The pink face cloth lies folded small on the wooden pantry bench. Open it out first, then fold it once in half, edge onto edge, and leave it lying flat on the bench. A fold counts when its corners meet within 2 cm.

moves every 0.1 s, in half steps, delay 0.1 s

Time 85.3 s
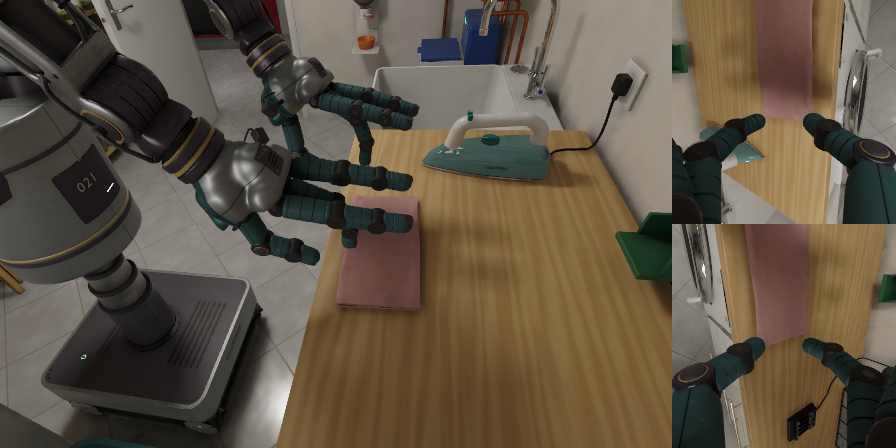C543 R487611355557582503581444483056t500456732i537664707m500541735r463661710e372448351 L497612416549582470418555517057t500544732i537336707m500459735r463336706e398448471

R524452481503500515500 L533450517501502517500e539522640
R528448476503500515500 L539444519501502517500e537532623
R532446472501500517500 L543444521500500516500e535536598
R530450471501502517500 L543448518500500516500e535540574
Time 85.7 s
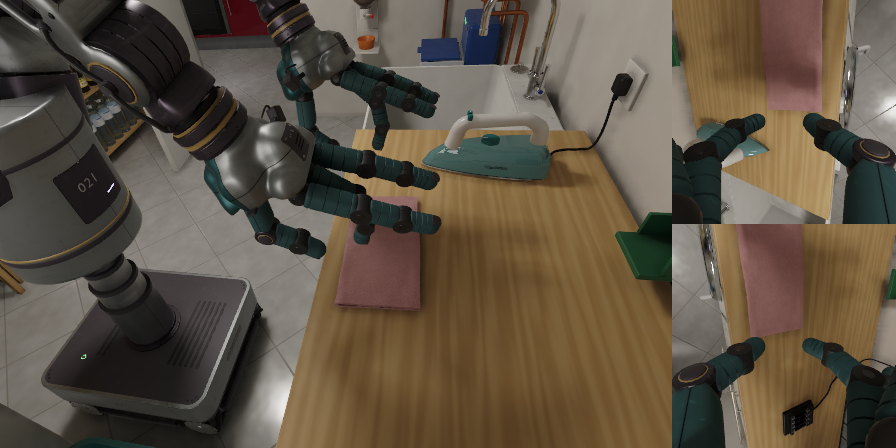C543 R492602351547588506587455482056t500457732i537664707m500541735r463661710e373446357 L504602419539588472412544518057t500544732i537336707m500459735r463336706e403451492

R530452473501502517500 L540454515500500516500e533540551
R524462478501500511500 L531462513500500513500
R510478488500500506500 L515478507499500507500
R498494496
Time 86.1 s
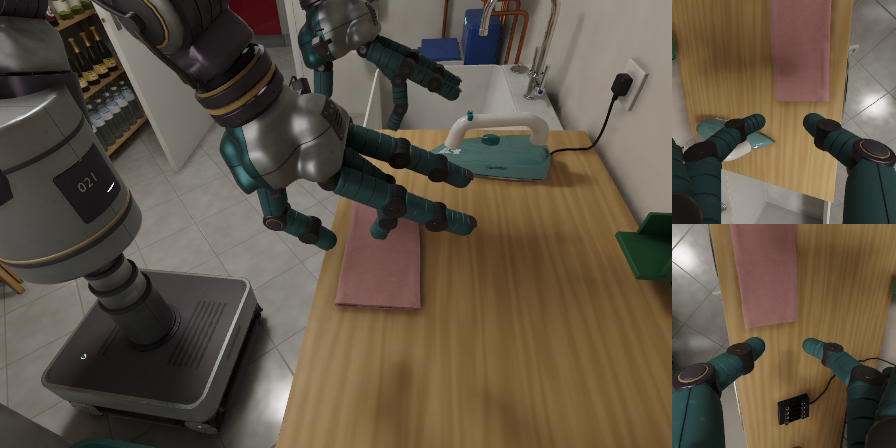C543 R498594346536593507592465481056t500457732i537664707m500541735r463661710e376448360 L511594422529592474408534519057t500544732i537336707m500459735r463336706e407456499

hold
hold
R499496502 L499496502498500499500
R499496502498500499500
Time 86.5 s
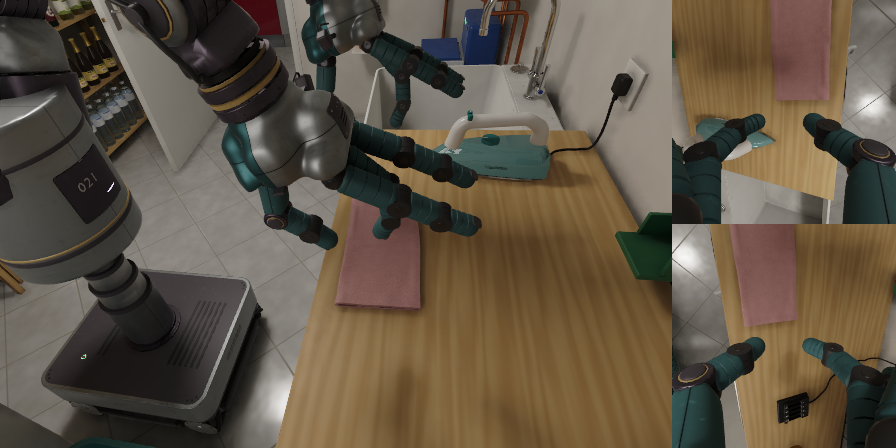C543 R497594346537593507592465481056t500457732i537664707m500541735r463661710e376448360 L511594422529592473408535519057t500544732i537336707m500459735r463336706e407456500

R500496500
hold
L497496500
hold
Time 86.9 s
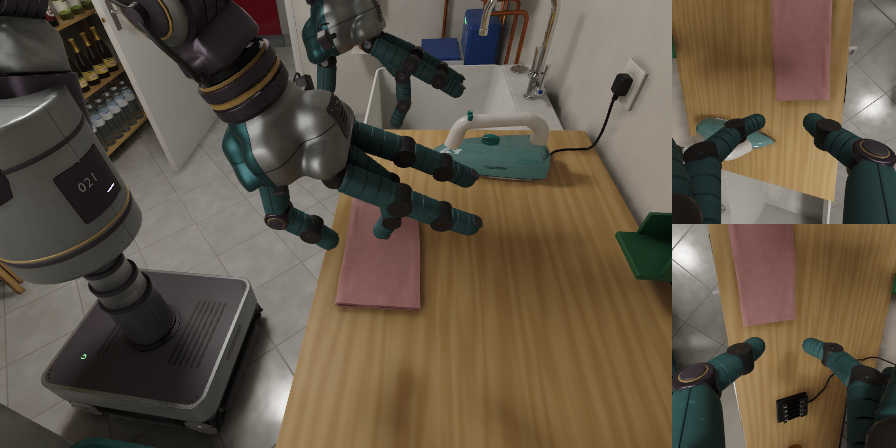C543 R498594345537593506592465481056t500457732i537664707m500541735r463661710e376448361 L511594422529592473408535519057t500544732i537336707m500459735r463336706e407456500

hold
hold
hold
hold
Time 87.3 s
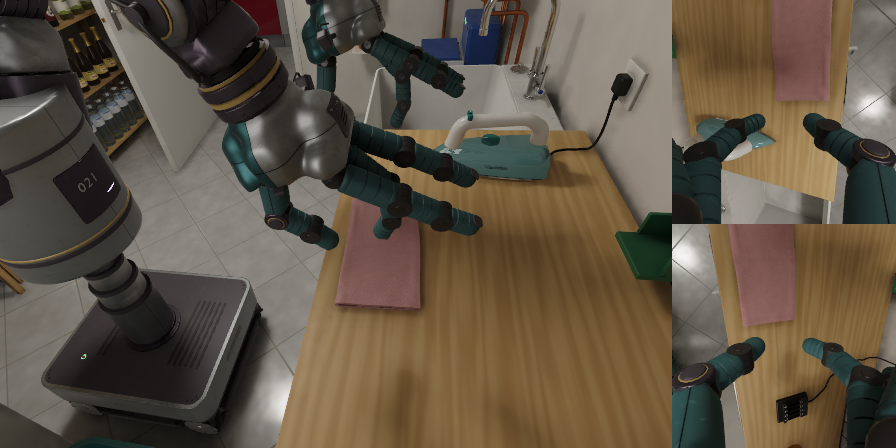C543 R498594346537593506592465481056t500457732i537664707m500541735r463661710e376448361 L511594422529592473408535519057t500544732i537336707m500459735r463336706e407456500

hold
hold
hold
hold
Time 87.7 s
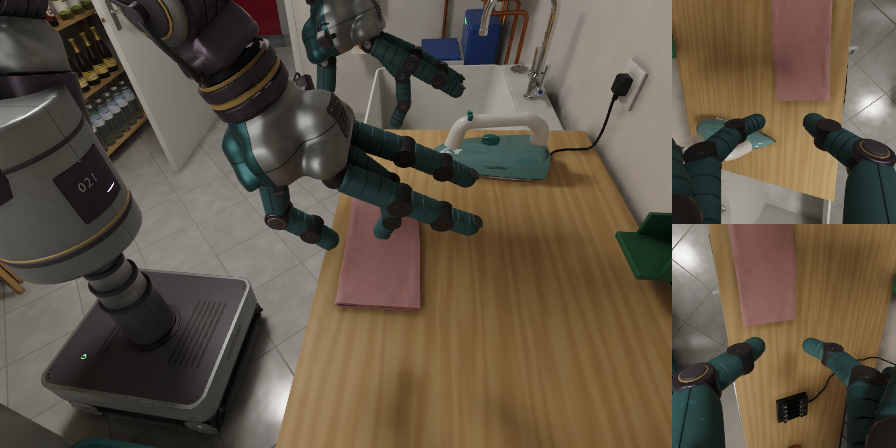C543 R498594346537593506592465481056t500457732i537664707m500541735r463661710e376448361 L511594422529592473408535519057t500544732i537336707m500459735r463336706e407456500

done
